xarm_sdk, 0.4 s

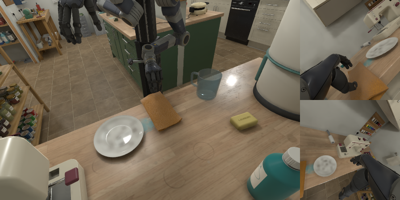R 518 62 366, 0 0 -100, 100 0 0, 96, tips 15 -12 123, 21 106 124, 4 106 125, -13 107 122, -28 104 102. L 398 212 72, 54 30 -79, -71 -34 -62, 50, tips 15 -14 124, 24 -79 125, 6 -80 126, -10 -41 66, -22 -39 59. Camera 917 421 487, -70 -31 -65, -33 94 -10
right.set_servo_cartesian([517.6, 61.7, 365.8, -179.9, 0.1, 90.0])
right.set_gripper_position(850)
right.move_thumb(14.9, -12.0, 123.1)
right.move_index(21.1, 105.6, 124.2)
right.move_middle(3.9, 106.3, 125.3)
right.move_ring(-12.6, 106.7, 121.6)
right.move_little(-28.2, 104.4, 102.2)
left.set_servo_cartesian([397.7, 212.2, 72.2, -142.0, 2.0, -63.1])
left.set_gripper_position(444)
left.move_thumb(14.7, -14.4, 124.1)
left.move_index(23.7, -79.3, 125.4)
left.move_middle(6.4, -79.8, 125.6)
left.move_ring(-9.5, -40.7, 66.3)
left.move_little(-21.6, -39.3, 59.1)

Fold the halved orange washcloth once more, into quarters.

right.set_servo_cartesian([517.5, 62.0, 365.6, -179.9, 0.1, 90.0])
left.set_servo_cartesian([361.3, 180.8, 50.4, -132.6, 0.7, -50.9])
left.set_gripper_position(449)
left.move_middle(6.3, -80.0, 125.9)
left.move_ring(-9.5, -40.7, 66.4)
left.move_little(-21.4, -39.3, 59.1)
